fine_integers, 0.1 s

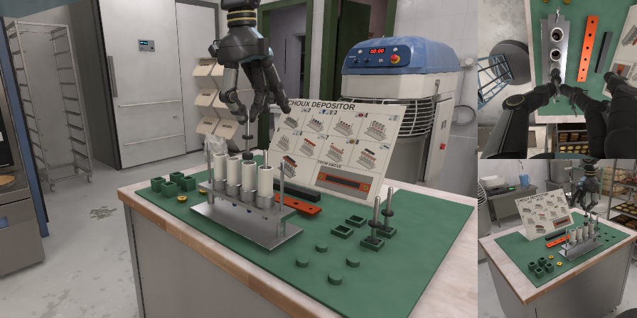R 539 113 1186, 6 -1 -100, 98 -19 6, 4, tips 0 -14 175, 30 94 177, 0 13 178, -30 103 173. Camera -15 -260 1277, 78 56 -28, 58 -82 -2
53852,11268,118628,23831,19709,572,394,0,-1396,17521,3034,9412,17656,0,1328,17759,-3034,10298,17342

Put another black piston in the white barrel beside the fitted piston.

53980,11236,117766,23788,19674,677,0,0,-46,16941,3034,9404,17663,0,-766,16840,-3034,10789,17003
